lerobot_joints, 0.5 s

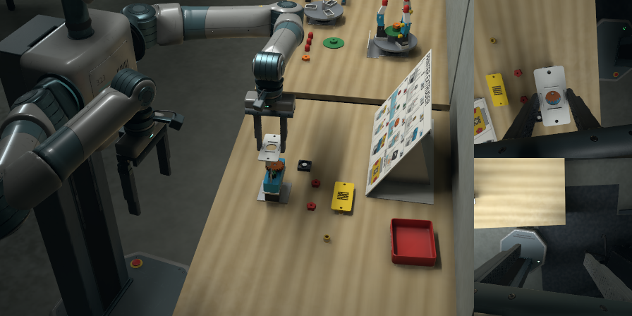R joints 114 63 -83 131 -62 103 -108, 396 -300 363, 0 0 -100, 0 -100 0, 128. L joints 84 36 -80 119 88 -98 4, 505 147 182, 1 0 -100, -98 -19 -1, 54. Torso joints 764. Base. Camera 1051 -1222 1333, -34 70 -63, 92 40 -5
{"right_j1.pos": 114.0, "right_j2.pos": 63.2, "right_j3.pos": -83.1, "right_j4.pos": 130.9, "right_j5.pos": -62.5, "right_j6.pos": 103.4, "right_j7.pos": -108.1, "right_grip.pos": 100, "left_j1.pos": 83.8, "left_j2.pos": 35.9, "left_j3.pos": -80.5, "left_j4.pos": 119.4, "left_j5.pos": 88.2, "left_j6.pos": -98.2, "left_j7.pos": 4.1, "left_grip.pos": 43, "t1.pos": 764.2, "forward.pos": 0.0, "left.pos": 0.0, "turn_left.pos": 0.0}

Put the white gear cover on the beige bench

{"right_j1.pos": 114.2, "right_j2.pos": 63.0, "right_j3.pos": -83.0, "right_j4.pos": 130.8, "right_j5.pos": -62.3, "right_j6.pos": 103.6, "right_j7.pos": -108.1, "right_grip.pos": 100, "left_j1.pos": 85.4, "left_j2.pos": 20.6, "left_j3.pos": -82.2, "left_j4.pos": 117.2, "left_j5.pos": 89.1, "left_j6.pos": -97.8, "left_j7.pos": 17.4, "left_grip.pos": 33, "t1.pos": 762.4, "forward.pos": 0.0, "left.pos": 0.0, "turn_left.pos": 0.0}
